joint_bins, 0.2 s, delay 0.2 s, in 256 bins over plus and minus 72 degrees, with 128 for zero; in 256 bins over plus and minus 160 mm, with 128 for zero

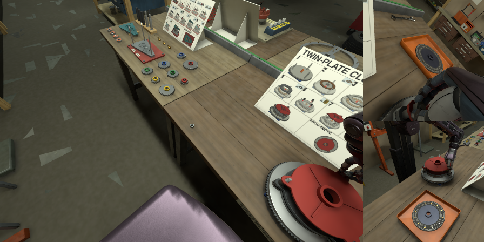R joints 106 14 -137 77 92 -81 140, 565 -171 975, -1 0 -100, 13 -99 0, 10, tips 13 28 104, 19 49 104, 6 52 105, -8 35 47, -18 35 43. Torso joints 718. Base. Head 50 55. Camera 99 54 1428, 37 44 -82, 77 -64 0

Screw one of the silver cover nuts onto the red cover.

128 128 128 128 128 128 128 38 128 120 130 128 131 128 128 133 129 128 127 128 128 128 128 128 128 128 128 128 128
